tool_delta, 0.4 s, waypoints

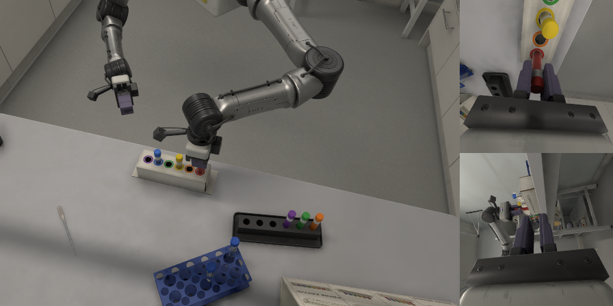R -251 939 826, 30 1 -95, 0 100 1, 13. L -8 821 561, 0 100 0, 21 0 98, 17. Base. Camera 937, 7 81 58, 100 -8 0

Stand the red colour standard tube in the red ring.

L500502535500500500515
